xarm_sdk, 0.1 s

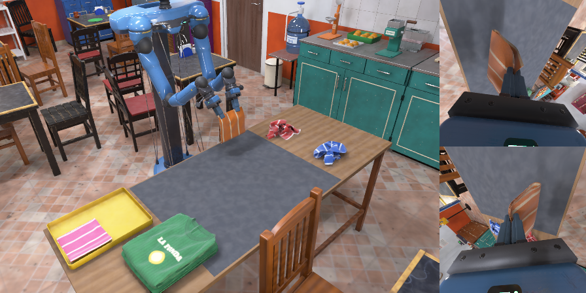R 620 -66 1053, 55 17 -82, -83 0 -56, 6. L 620 55 1053, 55 -18 -82, 83 0 56, 3. Base. Camera 1921 -1145 1981, -64 52 -56, 65 76 -3
right.set_servo_cartesian([620.4, -66.5, 1053.1, -145.5, 8.0, -84.3])
right.set_gripper_position(53)
left.set_servo_cartesian([620.0, 54.9, 1052.7, 145.7, 8.5, 84.1])
left.set_gripper_position(30)
base.move(0.0, 0.0, 0.0)

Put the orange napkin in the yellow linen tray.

right.set_servo_cartesian([620.3, -67.3, 1053.4, -145.5, 8.0, -84.3])
right.set_gripper_position(0)
left.set_servo_cartesian([619.8, 54.0, 1053.1, 145.7, 8.5, 84.1])
left.set_gripper_position(0)
base.move(6.0, -33.3, 0.0)
